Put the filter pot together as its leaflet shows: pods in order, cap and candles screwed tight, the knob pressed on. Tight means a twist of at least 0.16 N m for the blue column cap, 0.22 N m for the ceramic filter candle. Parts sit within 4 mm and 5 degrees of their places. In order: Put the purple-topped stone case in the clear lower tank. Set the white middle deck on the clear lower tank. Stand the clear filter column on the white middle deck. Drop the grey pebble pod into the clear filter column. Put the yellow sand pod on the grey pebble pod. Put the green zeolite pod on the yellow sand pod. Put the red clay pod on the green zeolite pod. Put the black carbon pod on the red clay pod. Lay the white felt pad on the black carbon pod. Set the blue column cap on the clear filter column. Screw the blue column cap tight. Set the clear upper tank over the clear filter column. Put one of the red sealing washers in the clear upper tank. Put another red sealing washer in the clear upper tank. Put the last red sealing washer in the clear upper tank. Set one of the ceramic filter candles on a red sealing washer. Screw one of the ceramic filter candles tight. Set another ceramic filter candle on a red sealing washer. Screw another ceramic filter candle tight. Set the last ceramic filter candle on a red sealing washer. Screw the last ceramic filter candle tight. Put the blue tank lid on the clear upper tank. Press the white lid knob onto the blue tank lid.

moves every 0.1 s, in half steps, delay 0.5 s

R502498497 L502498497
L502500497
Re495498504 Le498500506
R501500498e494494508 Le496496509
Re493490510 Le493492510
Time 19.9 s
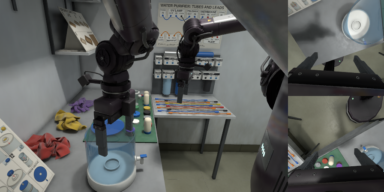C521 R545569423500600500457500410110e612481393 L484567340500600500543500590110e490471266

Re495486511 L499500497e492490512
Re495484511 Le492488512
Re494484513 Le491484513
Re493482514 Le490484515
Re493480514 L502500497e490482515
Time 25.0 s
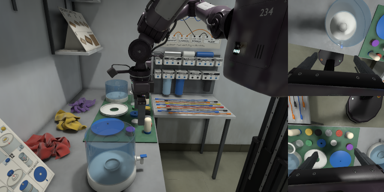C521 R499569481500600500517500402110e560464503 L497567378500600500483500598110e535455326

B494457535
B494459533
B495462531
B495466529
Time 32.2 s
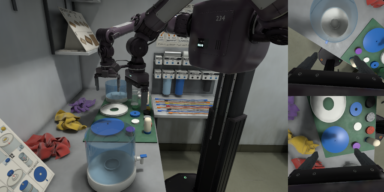C521 R451580471501600500600499491110e493487527 L493567401500600500450500586110e546455363

R527500485502498501500 L537500460500482500500
R544516474504492501500e487496479 L549500442500472500500
R557536466507486500500 L557502430500466500500
R566552460512480501500 L561504425500464500500
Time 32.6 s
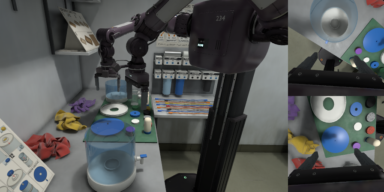C521 R451579470500600500600500491110e493487527 L493567400500600500449500586110e547455363

R573564457513478499500 L562504426500464500500
R571568459513478499500 L562502426500464500500
R569572462512478501460 L562502426500464500500
R566576463511480502460 L564502427500464500500
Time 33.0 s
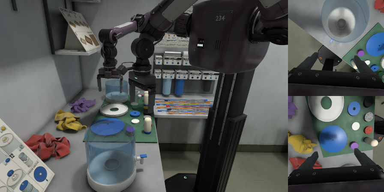C521 R457582466500600502600500495110e491487524 L502567391501600500436500576110e553453351

R559578467508486503460e477538419 L564502427500464500500e568522435
R543582476504492501500 L564502427500464500500e578546425
R527576482502496501500 L564504427500464500500e583560428
R516558491500498500471 L562504426498462499500e588556439
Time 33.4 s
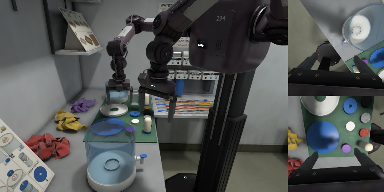C521 R472597457499599512599499512110e483492510 L514568374500600500417500556110e565453336

R506538499 L562502426499462497500e589550454
L563502429499464497500
R502502501 L562502431498466499500
R502498501499500502500 L557502435499468502500
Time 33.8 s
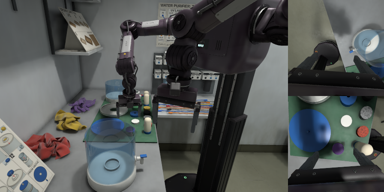C521 R483615451497598517598499521090e480501495 L528569358500600501405500530110e583461320

L549502442500472500500
L536500457498478499500
L522500474498486499500
L511500491
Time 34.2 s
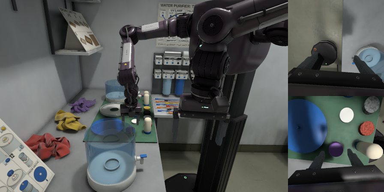C521 R484622450497598517598499522068e480504493 L541570341501600501400501502110e604470312

L503498499500498500500
L501498503
hold
hold
